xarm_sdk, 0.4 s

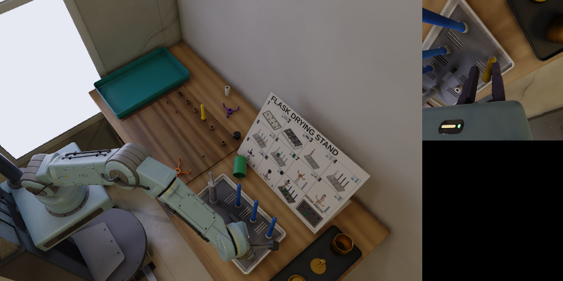R 455 -587 100, 33 -15 -93, -42 -91 -1, 25. Base. Camera 246 -743 1145, 29 45 -84, 80 -60 -5
arm.set_servo_cartesian([455.2, -586.8, 99.8, -179.5, -21.4, -25.1])
arm.set_gripper_position(290)
base.move(0.0, 0.0, 0.0)

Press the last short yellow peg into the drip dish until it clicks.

arm.set_servo_cartesian([446.0, -572.2, 153.7, -179.5, -21.4, -23.8])
arm.set_gripper_position(338)
base.move(0.0, -0.1, 0.0)
